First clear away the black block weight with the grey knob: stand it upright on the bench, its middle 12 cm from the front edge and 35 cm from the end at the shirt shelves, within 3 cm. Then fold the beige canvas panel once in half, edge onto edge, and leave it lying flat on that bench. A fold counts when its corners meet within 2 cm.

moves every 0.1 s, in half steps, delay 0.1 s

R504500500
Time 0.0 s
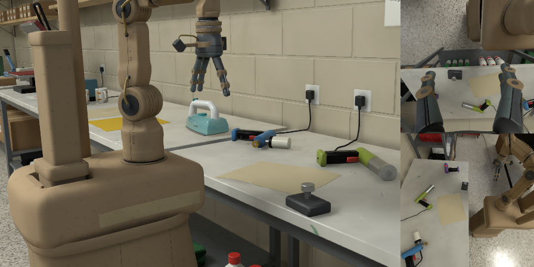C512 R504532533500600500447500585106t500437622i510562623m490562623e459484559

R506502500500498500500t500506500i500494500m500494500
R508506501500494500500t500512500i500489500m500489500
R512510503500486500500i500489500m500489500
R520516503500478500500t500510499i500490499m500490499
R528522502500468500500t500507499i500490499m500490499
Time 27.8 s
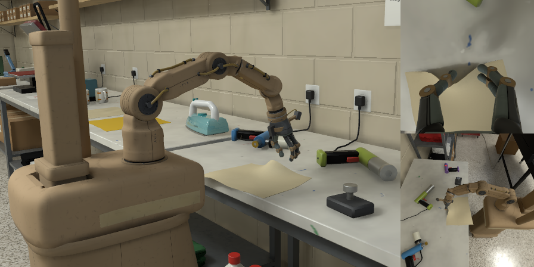C512 R563594621525595518559500419035t500475622i510524623m490524623e507521585

R494462506t500482500i500518500m500518500
R496476504t500481500i500519500m500519500
R498488502t500482500i500520500m500520500
Rt500481500i500518500m500516500
Rt500481498i500519498m500517498
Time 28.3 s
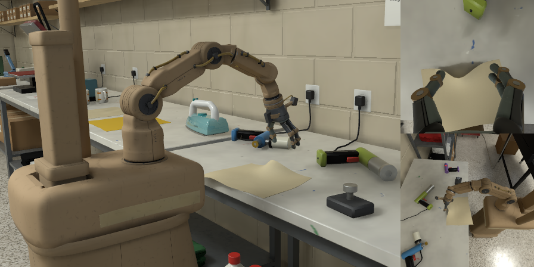C512 R562585623527594519559500419081t500452623i510547624m490547624e504515585

Rt500487497i500513497m500514497
Rt500492497
hold
R502500498t500498499
hold
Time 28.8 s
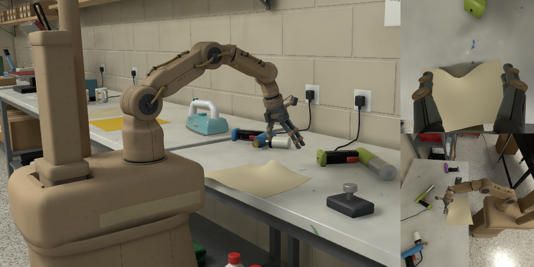C512 R562585623527594519559500419106t500433620i510566621m490566621e504515585

hold
R496508496498498504500t500508502i500497502m500495502
R488518497494496506500
R476532500491492509500t500506502i500497502
R468546500487488513500t500502501i500496501m500496501
R470552498487488513500t500501501i500499500
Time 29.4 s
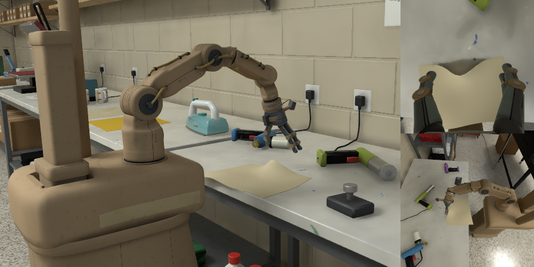C512 R559589623522596516561499421106t500439622i510564622m490563623e504517586

R476550500491490509500t500506502i500497501m500495502
R488546499494496504500t500501500i500498500m500499500
R496540498498500502500t500499500
R500532498
R502524498
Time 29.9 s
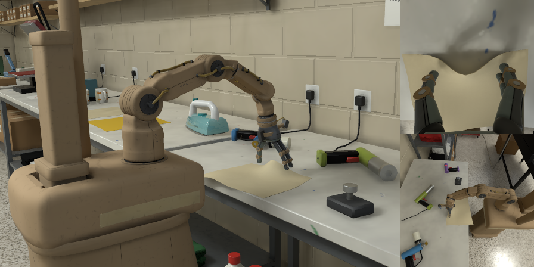C512 R553603623514599509567497425104t500441623i510560623m490559624e506525590

R502520498
R500516498
hold
Rt500501500
hold
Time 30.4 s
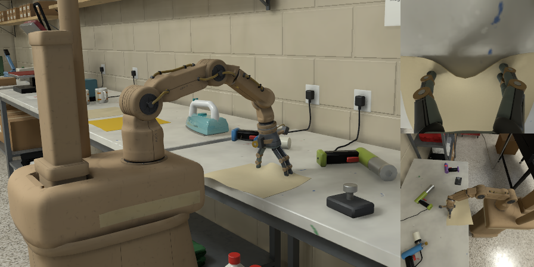C512 R553607623514598510567498425106t500438622i510560623m490559623e506527590

hold
Rt500506500i500495500m500494500
R502506498
Ri500495500
Rt500506501i500495500m500493501
Rt500506501i500495500m500493501
Rt500506501i500495500m500492501
Rt500506501i500495500
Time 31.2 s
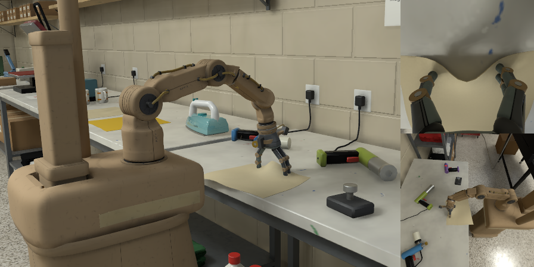C512 R553607623514598510567498425097t500442621i510552623m490555622e506527590

R502504500498498498500t500506501i500495500m500493501
Rt500506501i500495500m500493501
Rt500506501i500495500m500493501
Rt500507501i500495500
R502506498t500507501i500495500m500494500
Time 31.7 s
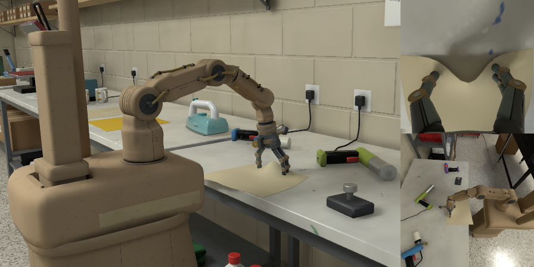C512 R553607623515598510567497426089t500444621i510546623m490550623e506527590

R502506498498500498500t500507501i500495500
Rt500507501i500495500m500494500
Rt500508501i500495500m500493500
Rt500508501i500495500m500493501
Rt500508501i500495500
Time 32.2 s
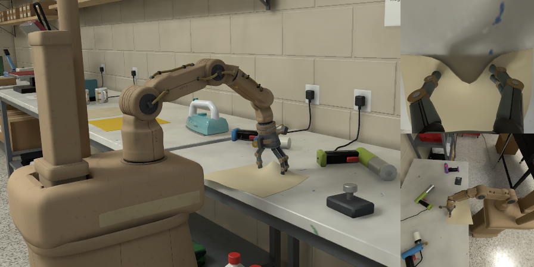C512 R553607623515598510567497426079t500448621i510538623m490545622e506527590

Rt500508501i500495500m500494501
Rt500509501i500495500
Ri500495500m500494500
R502506500498500500500t500504501i500495500
Ri500495500
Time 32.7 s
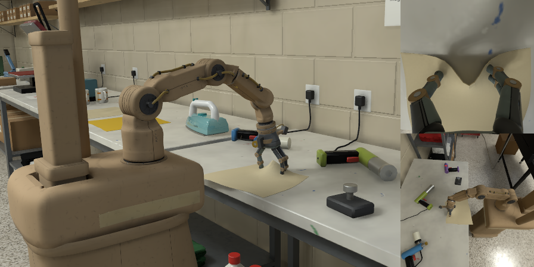C512 R553607623516598509567496426071t500452621i510534623m490542623e506527590

Ri500495500m500494500
Ri500495500
Ri500495500m500495501
Ri500495500m500495501
Ri500495500
R502508498i500495500m500495500
Ri500494500
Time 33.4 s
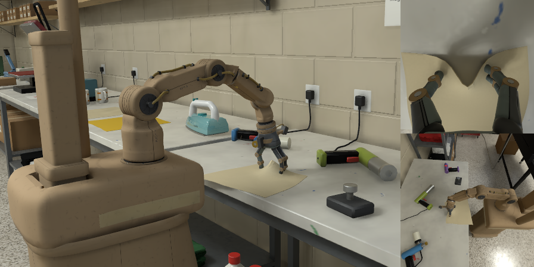C512 R553607623515598509567496426067t500452622i510530624m490537623e506527590

R502508500
Ri500494500m500495500
Ri500494499m500495500
Rt500509501i500512499m500503500
R502506500t500508501i500517499m500507500
Rt500509501i500518499m500508500
R504504498500500500500t500509501i500508500
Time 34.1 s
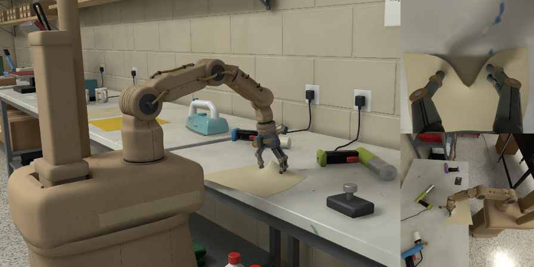C512 R553607624515598509567496426070t500454622i510538624m490540623e506527590

Rt500509500i500496500m500498500
Rt500508500i500495500m500495500
hold
Rt500503500i500495500m500495500
Rm500495500
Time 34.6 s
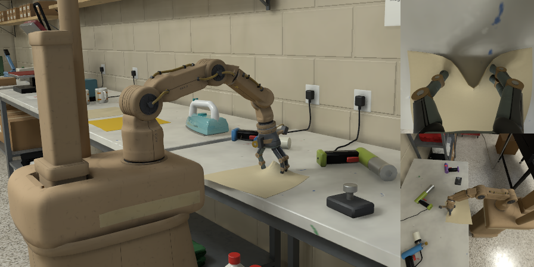C512 R553607623515598509567497426065t500460622i510540623m490541623e506527590

Ri500495500m500495500
Rt500503500i500495500m500495500
R502504498498500500500t500504500m500494500
Ri500495500
R502504500498500498500m500495500
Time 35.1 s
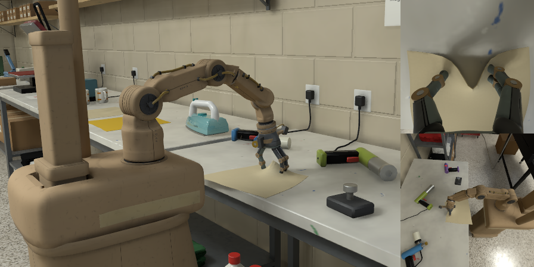C512 R553607623515598509567496426062t500460622i510536623m490538623e506527590

Rt500505500i500495499m500495500
R502504498m500495500
Rt500506501i500495500
Rt500501500i500495500m500495500
Rm500495500
Ri500495500m500495500
Ri500495500m500495500
Ri500495500m500495500
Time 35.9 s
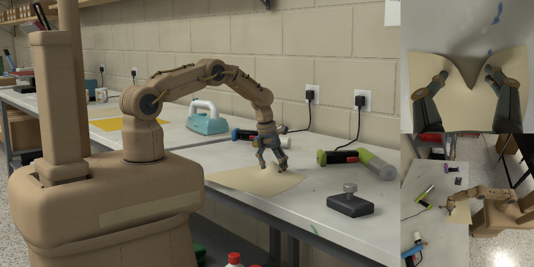C512 R553607623516598508567496426057t500460622i510531623m490532623e506527590

Ri500495500m500495500
Rm500495500
Ri500495500
Ri500495500m500495500
Ri500495500
Rt500504501i500507499m500509500
R502506500500500502500t500500501i500514499m500516500
R502506500502500502500t500505501i500511499m500512500
Rt500499501i500512499m500512500
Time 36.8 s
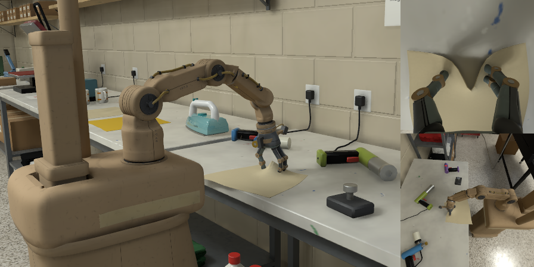C512 R553607623515598508567496426058t500461622i510534623m490533623e506528591

Ri500503500
R502506498500500502500t500491500i500506500m500513499
R502506498t500494500i500499500m500508499
Rt500488499i500504500m500514498
Rt500492500i500501501m500504500
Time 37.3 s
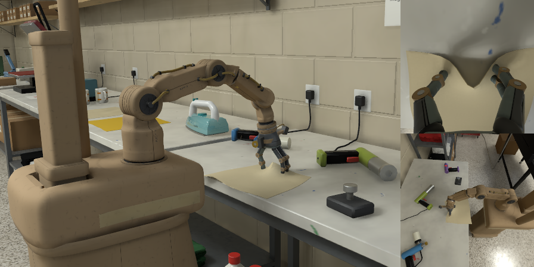C512 R553607623514599510567497426073t500458622i510545623m490546623e506527590

Rt500486499i500506501m500503501
Rt500491499i500501500m500495501
R502504500500500500500t500487498i500506500m500501501
Rt500492498i500503499m500499500
Rt500489498i500508500m500506501
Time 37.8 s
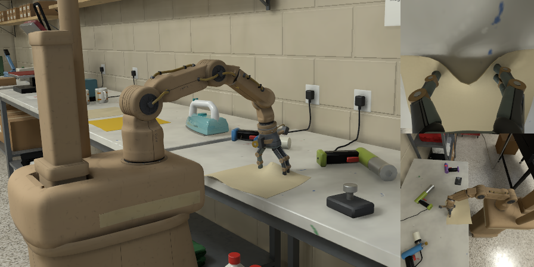C512 R553607623514599510567498426088t500447622i510548624m490551623e506528590

Rt500501501i500503500m500502501
R502504498t500500502i500507500m500508500
R502506498t500504502i500502500m500504500
R502508498t500498502i500507500m500510499
Rt500492498i500510497m500514495
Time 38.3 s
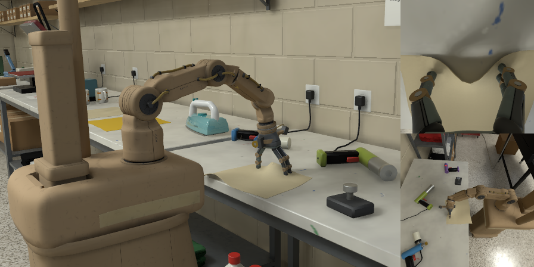C512 R553607623514598510567497426104t500439621i510557623m490558623e506528590

Rt500490496i500511497m500516494
R502508500t500491495m500508496
R502506500t500494496i500504498m500500499
Rt500498498m500495501
Rt500501500
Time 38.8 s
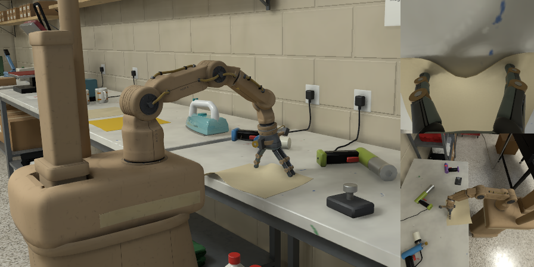C512 R553608623514599510567498426106t500428617i510568620m490572619e507528590

Rt500503501m500497501
Rt500501501i500498501
Rt500508505i500492504m500493504
R502496498t500518508i500484506m500485506
R502490498t500524509i500480506m500480507
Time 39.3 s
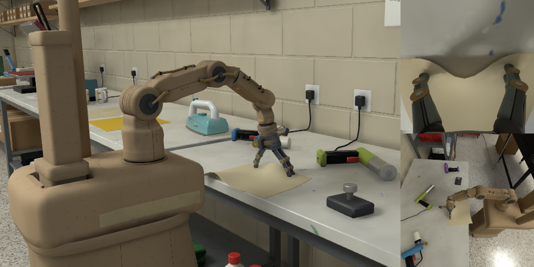C512 R553608623514599510567498426106t500430618i510565622m490568620e506528590

R502482500t500514505i500491503m500490504
R504474502502502500500t500490495i500514494m500512495
R506466504t500471485i500530485m500528486
R506462502504500500500t500471484i500530484m500527485
R504470502t500482488
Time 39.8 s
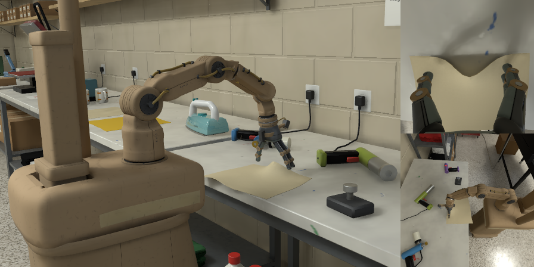C512 R554601624514598511567499425106t500428617i510570619m490572618e506525589

R504480500502500502500
hold
Ri500501499
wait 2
R504508498
R506518498498502500500
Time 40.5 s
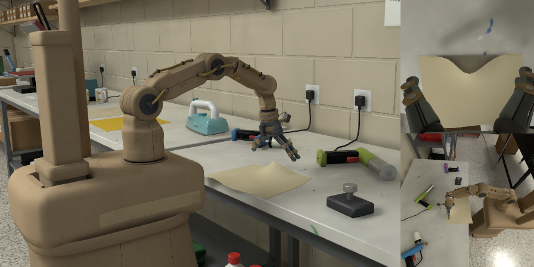C512 R554597624514598513567500426106t500415608i510584609m490584610e506523589

R508534497498504498500
R510542497498504498500
R510538495
R508528495
R504522498498500500500
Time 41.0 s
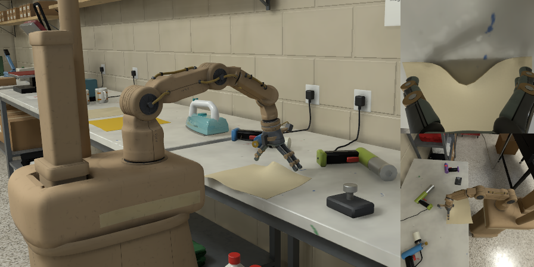C512 R556605624514598510565499424106t500415608i510584609m490584610e507531590

R502518500
R502516500
R502514498
hold
R500506498
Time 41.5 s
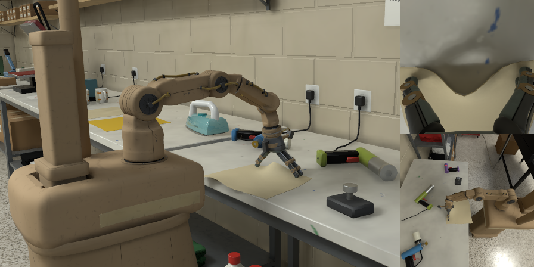C512 R557610624514599510565498424106t500415607i510584609m490584609e508535590

Ri500499501m500498502
Rt500505503i500497502m500496503
Rt500508506i500494504m500493505
Rt500512509i500491506m500489508
Rt500515510i500490506m500487508
R502504498t500517511i500489506m500485509
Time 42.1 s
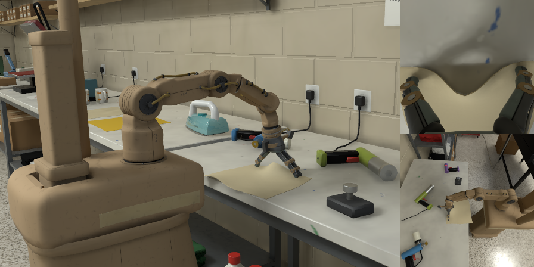C512 R557610624514598510565498424106t500416608i510579613m490584610e508535590

Rt500520512i500487507m500483510
R502506498t500518510i500489505m500484508
Rt500516509
R502508498i500493503m500488506
Ri500496502
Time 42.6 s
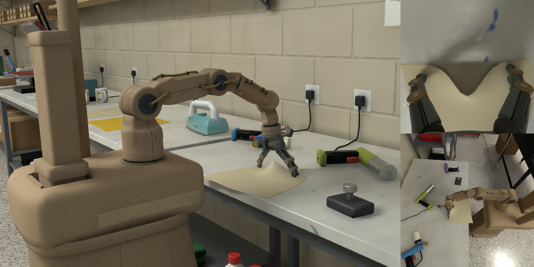C512 R556609624514598510565499424106t500426615i510567619m490573616e508534590

R502508498t500513507i500495503m500489506
R502508498t500509506i500498502m500492505
R502508498t500501502i500506499m500499502
R502506498i500507497
Rt500503502i500504499
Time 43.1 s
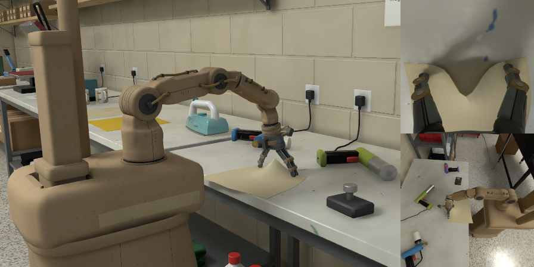C512 R556608624514598510565499424106t500428617i510568620m490572618e508533590

Rt500505502i500497501m500498501
R500504500t500511505i500491504m500493503
R500502498t500519508i500485506m500487506
Rt500528510i500480507m500480508
R502502496t500536509i500475506m500474508
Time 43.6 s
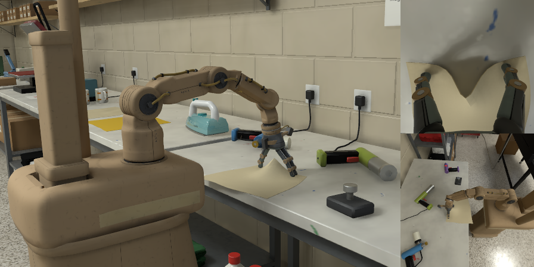C512 R556608624514598510565499424106t500432619i510561623m490568620e508532590

R502504498t500535507i500477505m500475507
Ri500483502m500479505
R504512498t500516501i500493499m500487503
R504514498t500504499i500503498m500496501
Rt500498498i500509497m500501499
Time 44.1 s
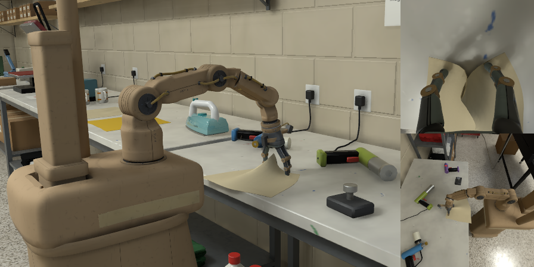C512 R556606624514598511565499424068t500459627i510536628m490548627e508531590

Rt500496497i500509497
Ri500505497m500500498
Rt500500498i500499498m500497499
R502508498498500498500t500514498i500487499m500486499
R500504498t500527494i500477497m500475498
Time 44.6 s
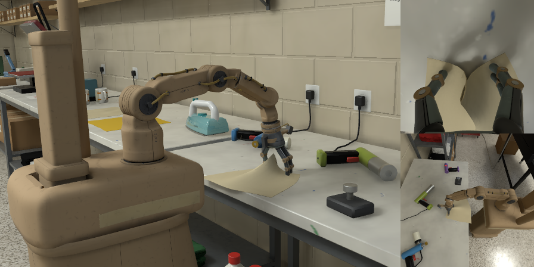C512 R556607623515598509565498424073t500458623i510543624m490548624e507531590

Rt500532492i500474496m500472497
Rt500527491i500478494m500474495
Rt500525489i500475492m500471492
R502502500500500500500t500517493i500481494m500477493
Rt500507500i500490499m500487497
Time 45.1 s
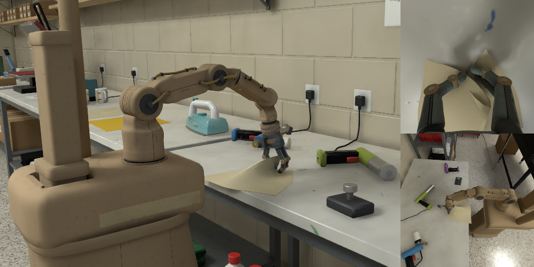C512 R556607623516598509565496424001t500496613i510509617m490514619e507531590

R502502498498500498500t500497505i500498503m500497502
Ri500500503m500498502
Rt500499503i500498501m500497500
Rt500502501i500496500m500496500
Rt500504500i500496499m500496499
R500502498i500496499m500495499
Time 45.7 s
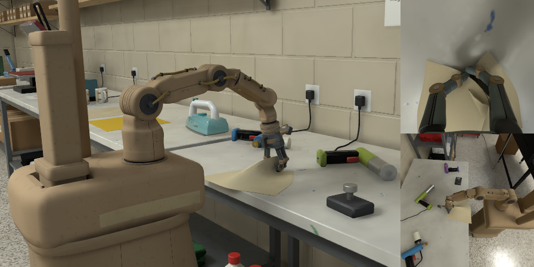C512 R556607623517598507565495424000t500497617i510504620m490509621e507531591

Rt500506498i500494498m500493498
Rt500509496i500492497m500490496
Rt500512494i500490495m500487495
Rt500514492i500488494m500485493
Rt500517490i500486493m500482492
Rt500519487i500485491m500480490
hold
Rm500479490
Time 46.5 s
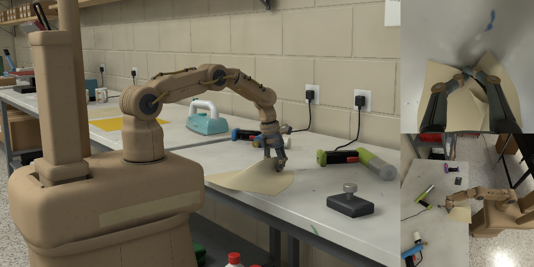C512 R556607623517598507565495424000t500498618i510500620m490509622e507531591

hold
Ri500487492
hold
R502502498
R502494498
R502484498502500502500t500519487
R500474498t500515491i500492495m500483492
R500468498502500502500t500509495i500497498m500487495
R500466498502500502500t500505498i500499500m500490497
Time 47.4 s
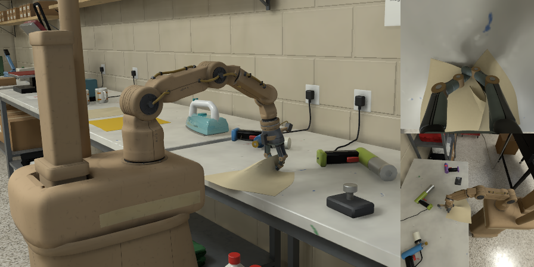C512 R556605623516598508565496424000t500499618i510497619m490509622e506528590

R500466498502500502500
R500466496502500502500t500506497
R500468496502500504500t500507497i500496498
R500472498m500490496
R500478498502500502500
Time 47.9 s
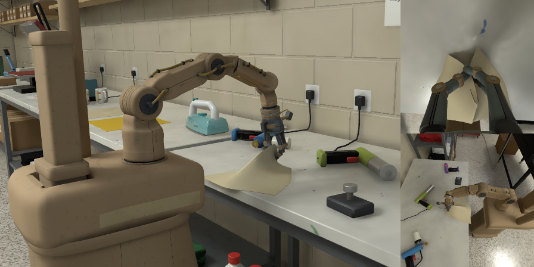C512 R556594623514598510565499424000t500498619i510500620m490509623e506523588

R500488498i500495498m500489496
hold
Rt500508496
hold
R502498498
R502488498
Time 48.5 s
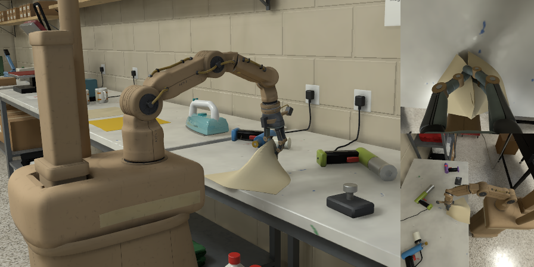C512 R555591623513598511565500424000t500498619i510500621m490509623e505521588

R500474498i500495497
R500460498m500488495
R500452496
R498450496
R498450496
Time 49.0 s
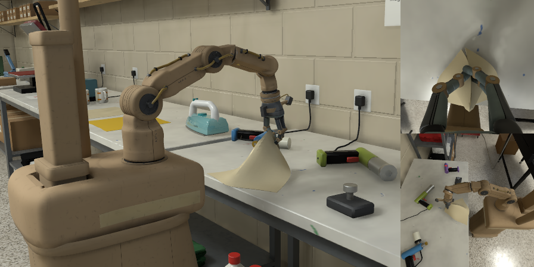C512 R555582623513598511565500424000t500498619i510499621m490509623e504518587

R498448496
R500450496
R500460496t500510495i500494497m500487494
R500470496t500508496m500488495
R500484498i500495498
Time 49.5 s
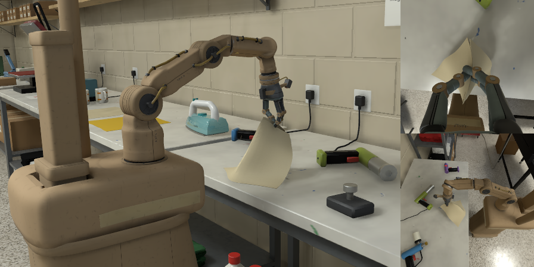C512 R554569622513598511565500424000t500498619i510499621m490510623e503515586

hold
Ri500495497
hold
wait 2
R500490496
R496480494
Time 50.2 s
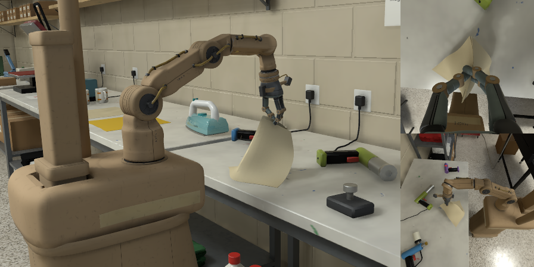C512 R554568622513598511565500424000t500498619i510499621m490510623e503515586

R493470490502500498500
R491462489
R489458489502502498500
R489458489
R489458489
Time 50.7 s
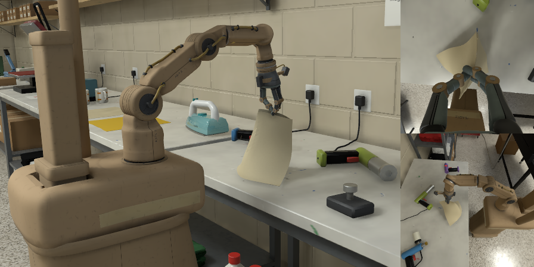C512 R552559621515598513564500424000t500498619i510499621m490510623e500508584

R491460489502500500500
R493468490
R495478492
R498490496500500500500
hold
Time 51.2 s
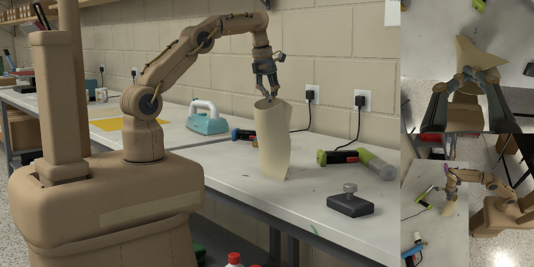C512 R549549618516598514564500423000t500499619i510499621m490510624e497505582

R502498498
hold
R502500498
hold
hold
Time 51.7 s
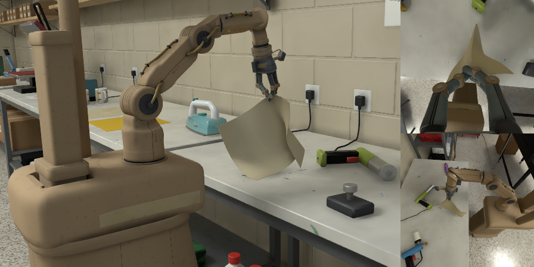C512 R549549618516598514564500423000t500499619i510499620m490510624e497504582

hold
hold
hold
hold
hold
